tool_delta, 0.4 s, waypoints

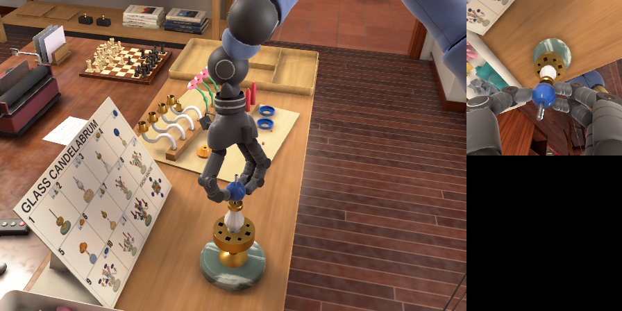R 24 645 739, 8 96 -27, 73 12 67, 31, tips 0 -30 159, 15 23 160, -15 24 160. Base. Camera 861, 2 59 80, 100 -3 0

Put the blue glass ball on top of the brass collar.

R503502511500500500485t500509496i500493498m500494498 B500500500
